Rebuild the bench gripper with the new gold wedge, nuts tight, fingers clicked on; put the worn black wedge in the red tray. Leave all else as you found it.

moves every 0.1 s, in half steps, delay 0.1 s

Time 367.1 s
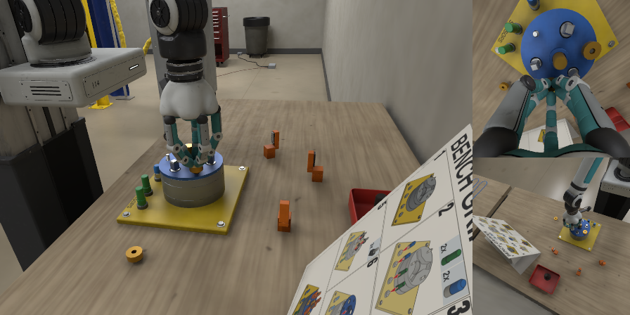C527 R476570381500600500596500474012t500486647i513495647m509512647r492511646l487496647e425429421

R497498501500400500500
R499498502500400500500
R499500502500398500500
R498500499500398500500
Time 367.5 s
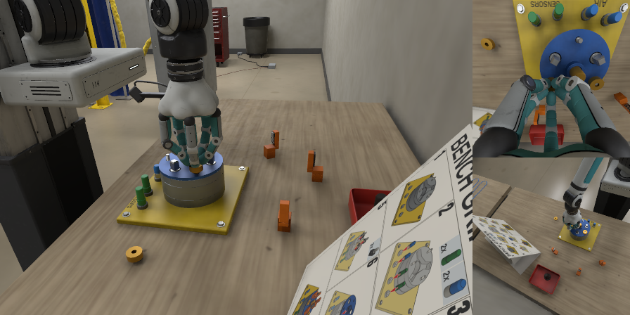C527 R477570382500600500582500558012t500486647i513495647m509512647r492511646l487496647e425429421

R498498499500400500500
R498498499500400500500
R498498499500400500500
R497500501501400498500
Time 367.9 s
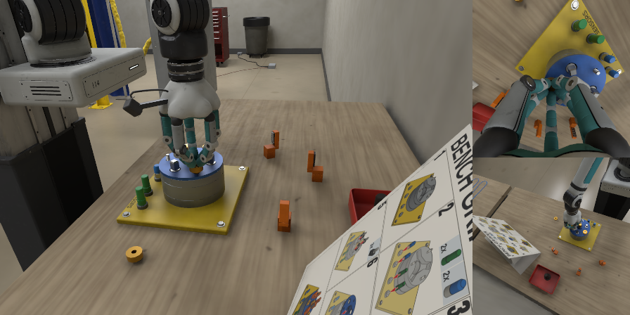C527 R477570381499600500518500598012t500486647i513495647m509512647r492511646l487496647e425429421

R497500501501398498500
R498498499500398500500
R498498499500404500500
R498504499500440500500
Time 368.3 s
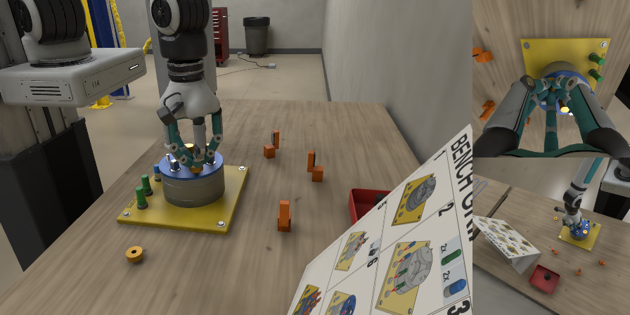C527 R477570381499600500444499583012t500486647i513495647m509512647r492511646l487496647e425429421

R497510501500484500500
R497510501501536498500
R497510501500580500500
R497510501500598500500
